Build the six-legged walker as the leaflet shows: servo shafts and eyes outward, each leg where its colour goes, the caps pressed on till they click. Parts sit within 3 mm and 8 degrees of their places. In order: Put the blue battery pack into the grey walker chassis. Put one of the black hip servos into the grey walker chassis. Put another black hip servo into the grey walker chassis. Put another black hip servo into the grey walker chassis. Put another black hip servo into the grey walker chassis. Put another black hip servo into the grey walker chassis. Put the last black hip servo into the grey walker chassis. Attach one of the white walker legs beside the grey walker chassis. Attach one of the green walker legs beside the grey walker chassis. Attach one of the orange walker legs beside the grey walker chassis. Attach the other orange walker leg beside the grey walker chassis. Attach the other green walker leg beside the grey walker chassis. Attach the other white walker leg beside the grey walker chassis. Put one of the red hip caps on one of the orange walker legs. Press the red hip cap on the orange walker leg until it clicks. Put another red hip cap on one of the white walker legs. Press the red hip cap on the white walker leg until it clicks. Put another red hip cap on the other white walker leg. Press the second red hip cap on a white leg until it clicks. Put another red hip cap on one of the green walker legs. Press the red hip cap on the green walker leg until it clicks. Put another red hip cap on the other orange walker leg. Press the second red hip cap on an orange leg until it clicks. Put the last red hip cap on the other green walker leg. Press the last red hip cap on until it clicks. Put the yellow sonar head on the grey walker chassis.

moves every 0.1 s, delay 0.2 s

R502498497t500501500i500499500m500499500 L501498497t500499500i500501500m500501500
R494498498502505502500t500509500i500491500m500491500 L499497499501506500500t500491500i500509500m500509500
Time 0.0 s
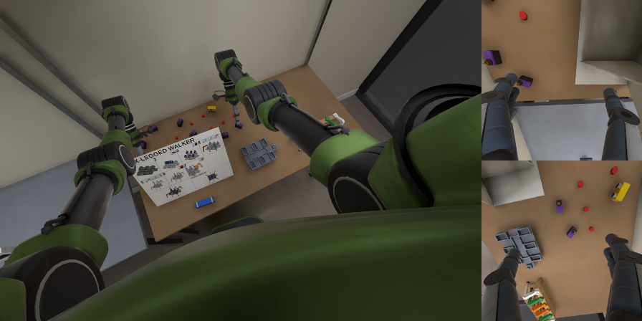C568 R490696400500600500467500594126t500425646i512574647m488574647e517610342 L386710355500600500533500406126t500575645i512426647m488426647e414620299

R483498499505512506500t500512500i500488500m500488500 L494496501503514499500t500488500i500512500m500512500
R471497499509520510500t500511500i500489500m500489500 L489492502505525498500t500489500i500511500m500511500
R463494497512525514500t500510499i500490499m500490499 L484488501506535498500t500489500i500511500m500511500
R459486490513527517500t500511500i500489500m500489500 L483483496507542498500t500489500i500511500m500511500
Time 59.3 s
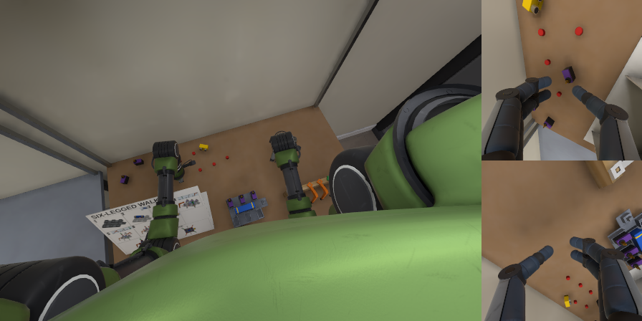C568 R540709349498600496473496404025t500478646i512521647m488521647e553652249 L416717331483592536512538408031t500525645i512476647m488476647e443654244

L422497496491545506500
L422497495490546506500
L421497494489546506500
L422499494489547506500
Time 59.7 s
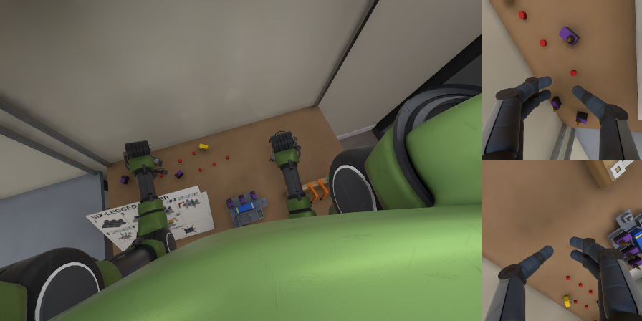C568 R540709349498600496473495404025t500478646i512521647m488521647e553652249 L394716330495594533468530410031t500525645i512476647m488476647e437653250

L423501494489548506500
L426506494488550507500
L431513495488550507500
L444522496489547507500
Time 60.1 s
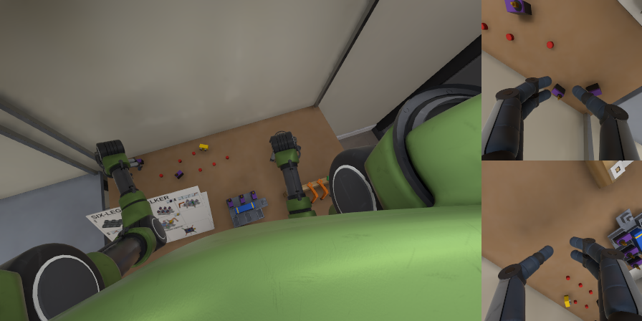C568 R541709349498600496473496404025t500478646i512521647m488521647e553652249 L364717328507598519418516445031t500525645i512476647m488476647e427650258

L459529497491542506500
L476531498493534505500
L488529498495525503500
L495525499498515502500
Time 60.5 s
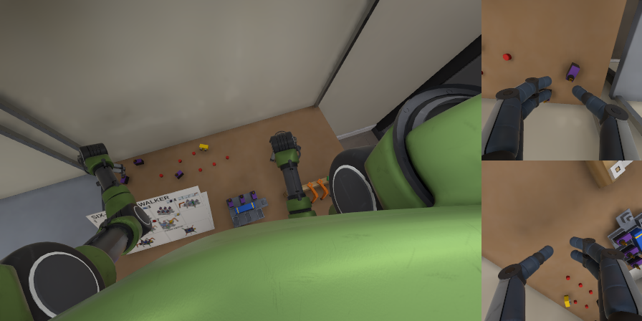C568 R541709348499600496473496404025t500478646i512521647m488521647e554652249 L349724326507600504401508486031t500525645i512476647m488476647e418645264

L499521499
L500515499
L501510499
hold
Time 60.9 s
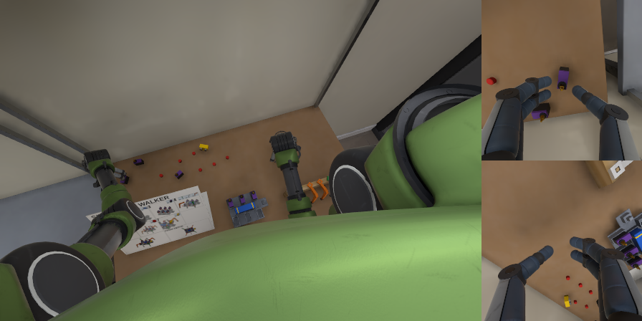C568 R541709348499600496473496404025t500478646i512521647m488521647e553652249 L347733326506600500400506504031t500525645i512476647m488476647e415644266

L500502500
hold
hold
L501499499
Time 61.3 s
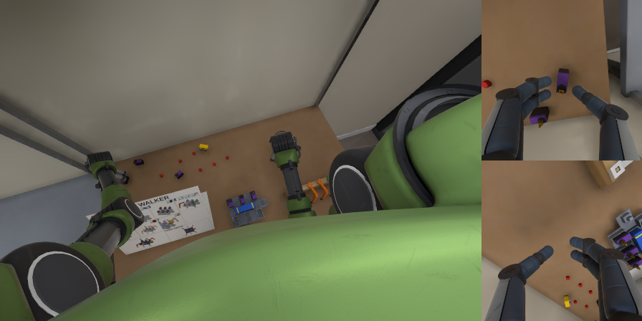C568 R541709348499600496473496404025t500478646i512521647m488521647e553652249 L347735326505600500400505504031t500525645i512476647m488476647e415643267

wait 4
L501501501500501500500
L502504502500502500500
L502510502
L502515501
